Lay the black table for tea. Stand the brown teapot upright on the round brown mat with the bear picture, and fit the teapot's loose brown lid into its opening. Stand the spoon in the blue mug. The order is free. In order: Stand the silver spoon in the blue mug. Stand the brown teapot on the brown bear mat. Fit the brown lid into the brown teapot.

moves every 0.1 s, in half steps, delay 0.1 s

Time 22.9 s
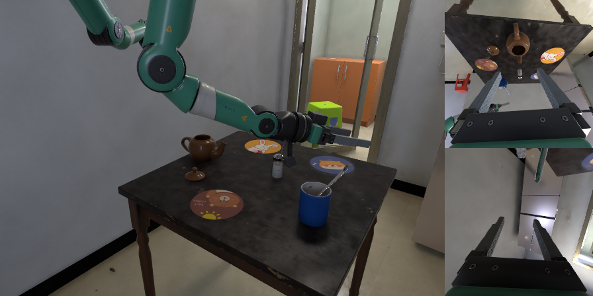C523 R583561414596523517482500598064e471518394 L457558528551582474546500589080e412504487

R529454431500522500500
R524462424501524502504
R517470416500526504500
R511478412500528506504
R503490409499528509500
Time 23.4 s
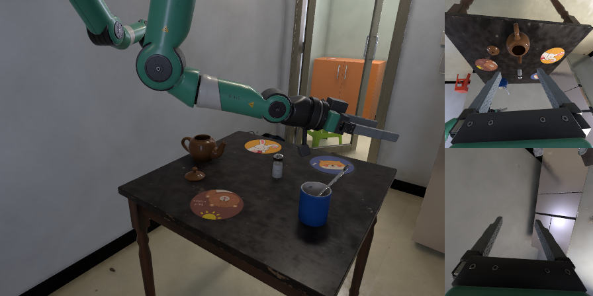C523 R588553397597525500500499600076e470518398 L457558528551582474546500589080e412504487

R495498410499528509504
R492504426499522509500
R492504445500516506500
R495504470
R499502486501506502500
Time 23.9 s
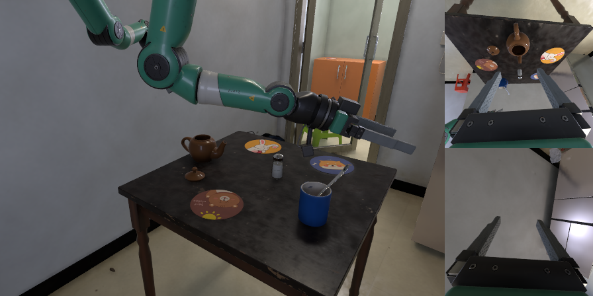C523 R587553383594530485515500599080e471518401 L457558528551582474546500589080e412504487

hold
R499500498
R499500498500500500500
hold
R500500500
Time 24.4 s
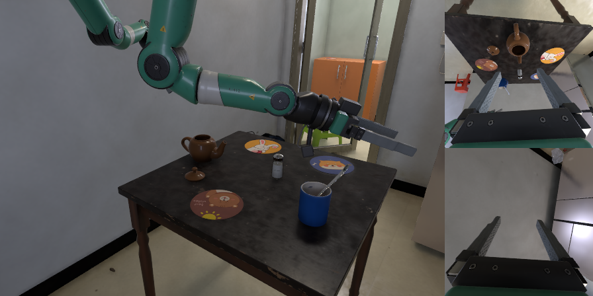C523 R587553382594531484517500599080e471518401 L457558528551582474546500589080e412504487

hold
hold
R500506500e500508500 L500506500e501508502
R500518500e500520500 L500520500e501520502
R500534500e500536500 L500534500e501536502
R500548500e500546500 L500548500e501544502
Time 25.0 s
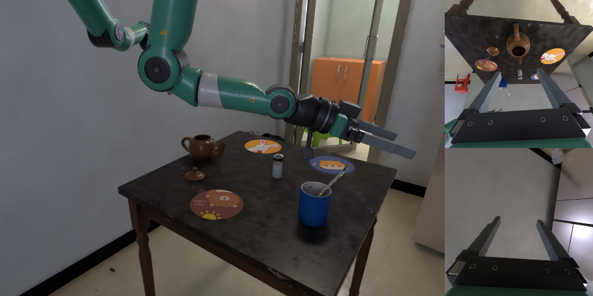C523 R587556382594531484516500599080e471521401 L457561528551582474546500589080e412507487

R500560500e502550499 L500560500e501548502
R500558500e502550499 L500558500e501548502
R500554500e502550499 L500552500e500548500
R500548500e500548500 L500548500e500548500
R500548500e500548500 L500548500e500548500
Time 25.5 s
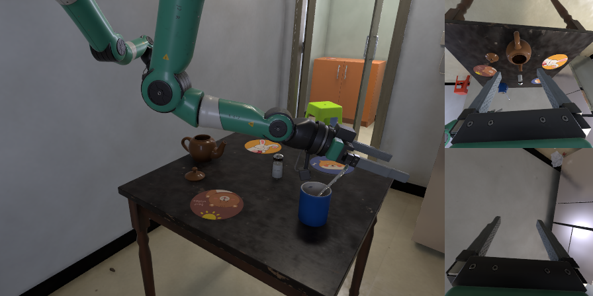C523 R587569382594531484516500599080e471532401 L457573528551582474546500589080e412518487

R500548500e500548500 L500550500e500548500
R500548500e500548500 L500548500e500548500
R500548500e500548500 L500548500e500548500
R500546500e500548500 L500544500e500548500
R500546500e500548500 L500546500e500548500
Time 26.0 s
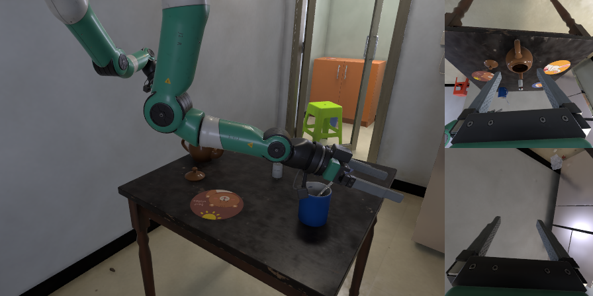C523 R587580382594531484516500599080e471543401 L457584528551582474546500589080e412529487

R500546500e500548500 L500546500e500548500
R500546500e500548500 L500546500e500548500
R500540500e498548501 L500540500e500548500
R500528500e496542501 L500528500e500542500
hold
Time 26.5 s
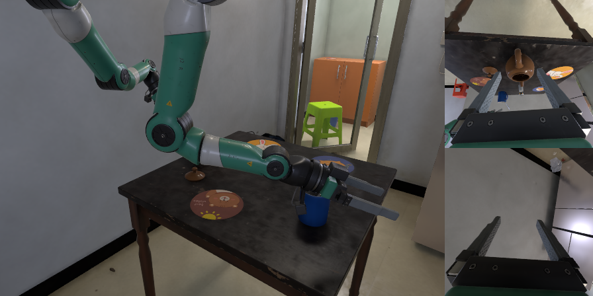C523 R587589382594531484516500599080e471554401 L457594528551582474546500589080e412540487

hold
R500502500 L500502500
hold
hold
hold
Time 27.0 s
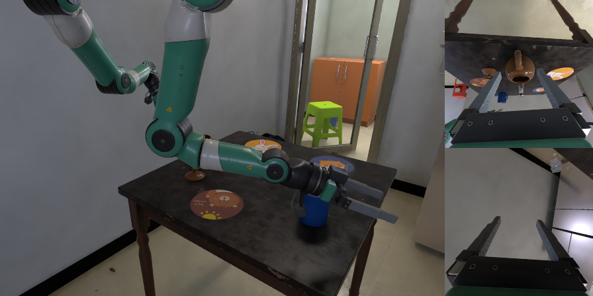C523 R587590382594531484516500599080e471555401 L457594528551582474546500589080e412541487

L502504499500500500492
L502508499501500502484
L505516496
L507522495501500504481
L509530494502500506500
L511536496503500507492
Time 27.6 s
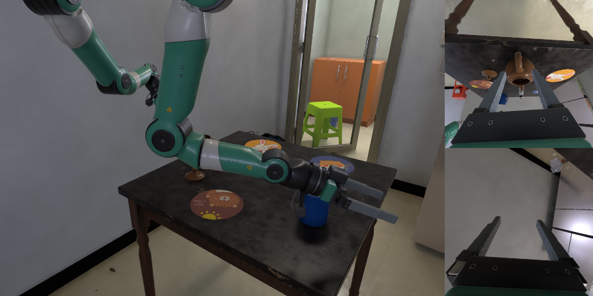C523 R587590382594531484516500599080e471555401 L458598527549583475546500589058e413541486

L511540496503500507500
L512542493504500505493
L510540494505500507500
L512540491505500507500
L510538494503500507500
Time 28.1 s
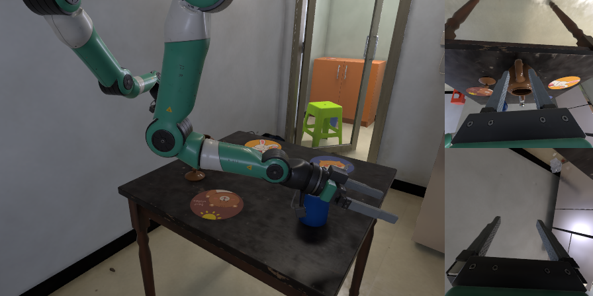C523 R587590382594531484516500599080e471555401 L461607526545586477546500589043e416541485

L510538494503500507500
L509538494504500505500
L509538494504500505500
L509534494504500505500
L509528496504500505500
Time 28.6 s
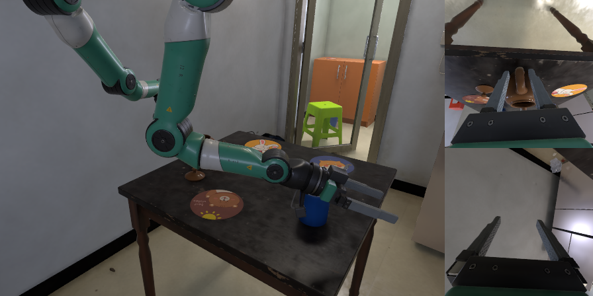C523 R587590382594531484516500599080e471555401 L463616524541589479546500589043e418541485

L507520497
L504514499501498504500
L502508499
hold
hold
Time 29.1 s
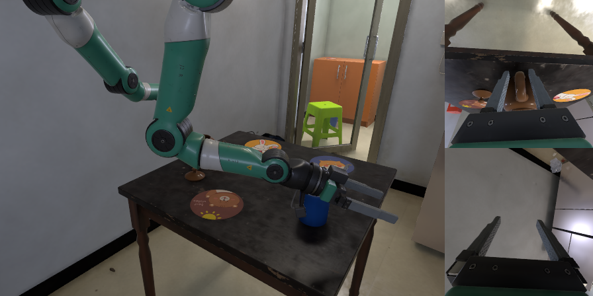C523 R587590382594531484516500599080e471555401 L464619524539590480545500589043e420540485

hold
L501502502500500500486
L501502504500500500478
hold
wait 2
L500500500500500500480
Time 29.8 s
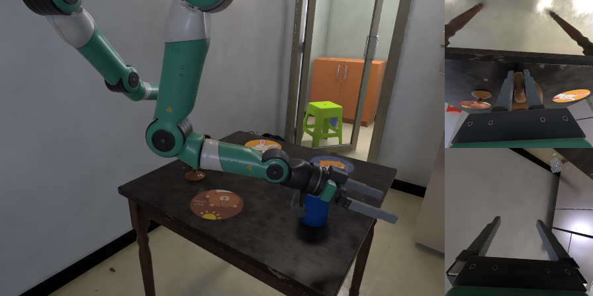C523 R587590382594531484516500599080e471555401 L464619525539590480545500589021e420539486

hold
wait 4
L502498499
L502494499
L500488500
L500482500
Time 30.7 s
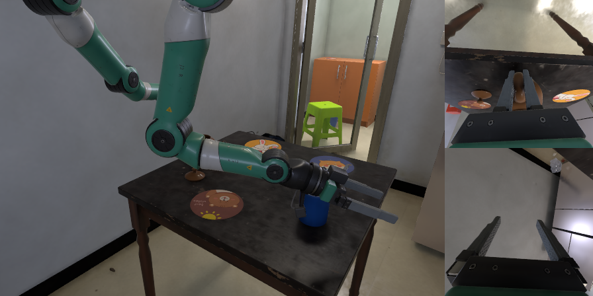C523 R587590382594531484516500599080e471555401 L464618525539590480546500589018e420540485

L498478501
L498474501
L498472501
L500474500
L500476500
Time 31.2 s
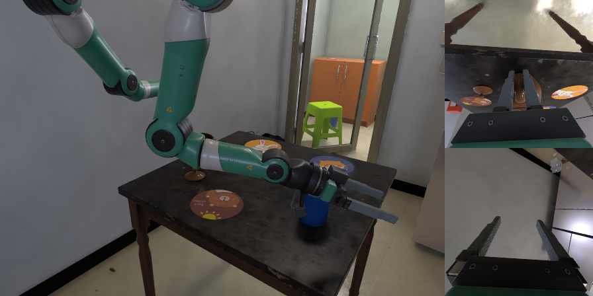C523 R587590382594531484516500599080e471555401 L464613524539590480545500589018e419542483

L500478500
L500482500
L500488500
hold
hold
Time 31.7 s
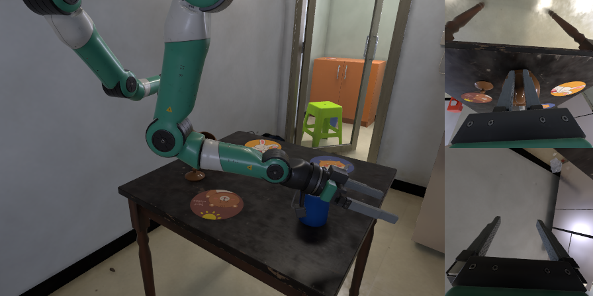C523 R587590382594531484516500599080e471555401 L465610524539590480545500589018e419543482

L498498501
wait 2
L498500501
L498502501
L498506501
L498510501
L500514500
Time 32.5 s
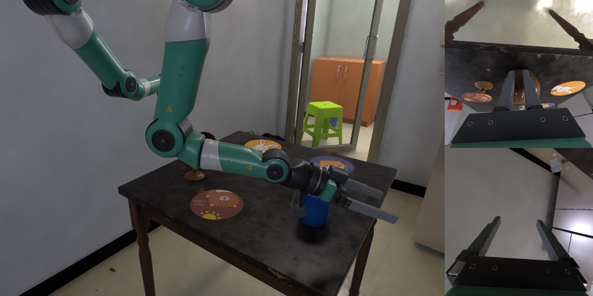C523 R587590382594531484516500599080e471555401 L464610524539590480545500589018e419542483

L502518499
L504520499
L504520499
L502520499
L502520499
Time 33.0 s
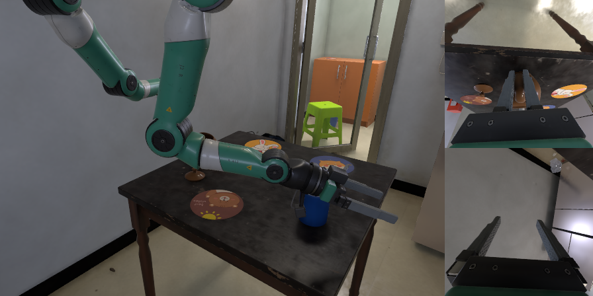C523 R587590382594531484516500599080e471555401 L464614525539590480545500589018e419541484

L502518499
L502518499
L502514499
L502512499
L502508499
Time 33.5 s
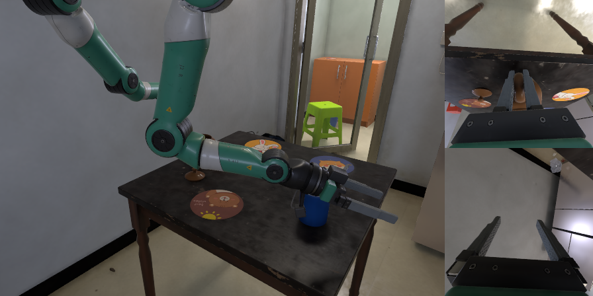C523 R587590382594531484516500599080e471555401 L464618525539590480545500589018e420540485

L502506499
L502504499
L502502499500500500515
L502502499500500500505
hold
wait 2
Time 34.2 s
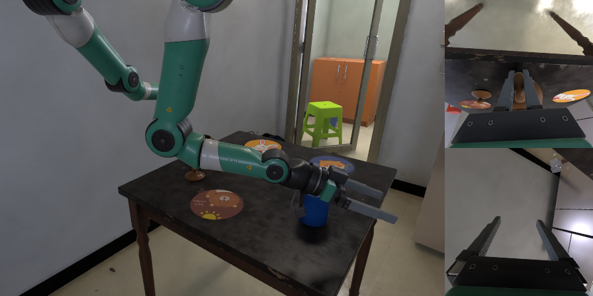C523 R587590382594531484516500599080e471555401 L464619525539590480545500589018e420539486

hold
L500500500500500500510
hold
hold
hold
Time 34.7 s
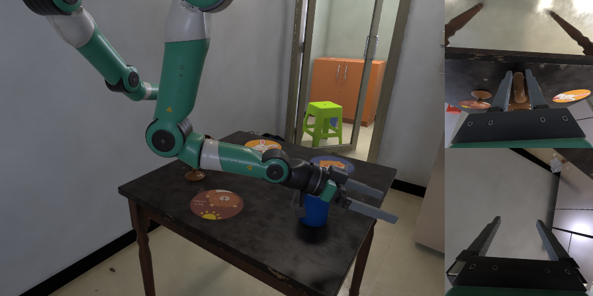C523 R587590382594531484516500599080e471555401 L465619525539590480546500589033e420539486

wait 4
L500498500
L502494499501500502500
L503490497503502503500
L503486497504502505500
L503484497505500507500
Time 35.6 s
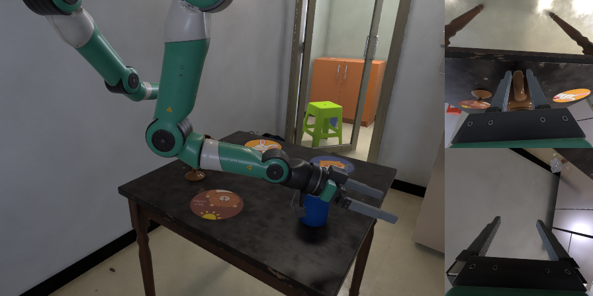C523 R587590382594531484516500599080e471555401 L465618524537591481546499589033e420541484

L501482497503500507500
L503486497502500506500
L502490499501502504500
hold
hold
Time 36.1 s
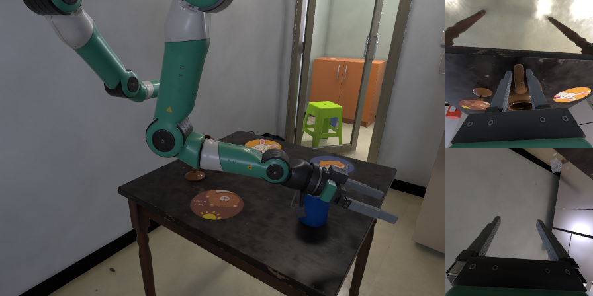C523 R587590382594531484516500599080e471555401 L465615524533593483547500589033e421542482

hold
hold
L502500499500500500489
hold
hold
hold
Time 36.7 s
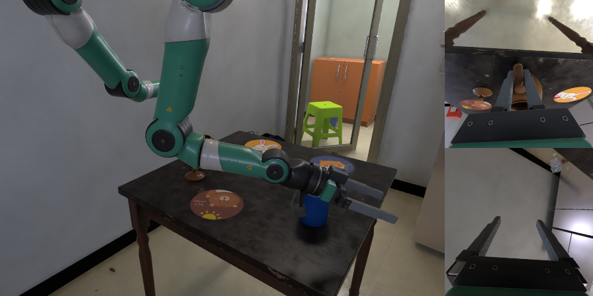C523 R587590382594531484516500599080e471555401 L465615524533593483547500588022e421542482

L500500500500500500479
hold
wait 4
L500496500
L500494500
L498488501
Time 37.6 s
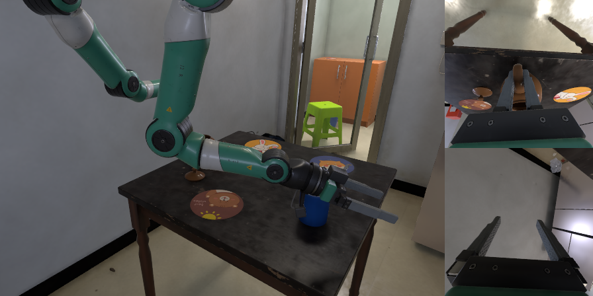C523 R587590382594531484516500599080e471555401 L465615524533593483546500589018e421542482

L498484501
L498480501
L502476499
L503476501
L501474502
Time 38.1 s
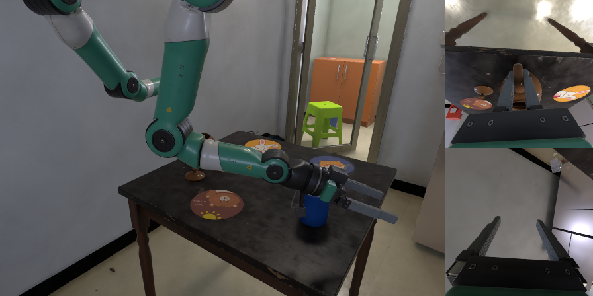C523 R587590382594531484516500599080e471555401 L465611524532593483547500588018e421543481

L501480502
L501484502
hold
L500494500
L500496500498500494500
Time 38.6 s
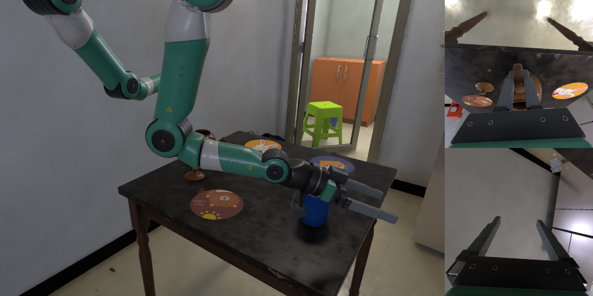C523 R587590382594531484516500599080e471555401 L465608524532593483547500588018e421543481

hold
hold
L501494497
L502490495497500497500
L504486488
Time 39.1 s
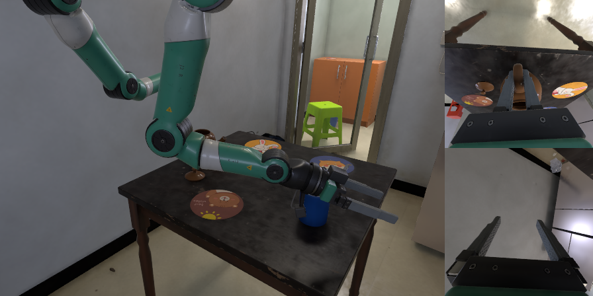C523 R587590382594531484516500599080e471555401 L465608524533593483547500588018e420544480

L505482485498502494500
L507480480498504494500
L508480476
L508478471497504497500
L511476468496504495500
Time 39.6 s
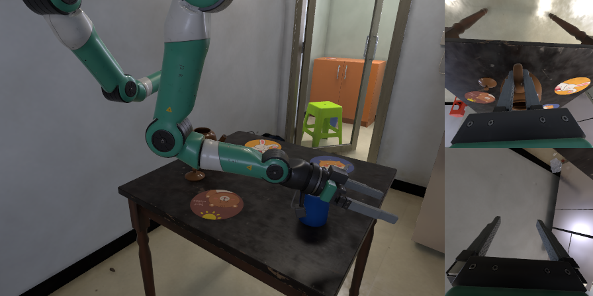C523 R587590382594531484516500599080e471555401 L466605519534592482548500588018e420546477

L511476461496506495500
L514474458498506494500
L514478454499508496500
L515480451499508496500
L514484447497508497500
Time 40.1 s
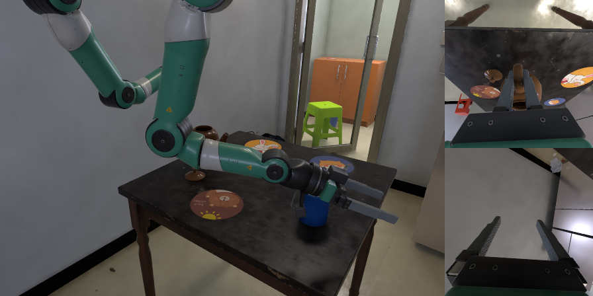C523 R587590382594531484517500599080e471555401 L469600510534592480553499585018e420549471

L513486446496508495500
L512488444497508497500
L512490444497508497500
L514490443497508497500
L516492442497508497500
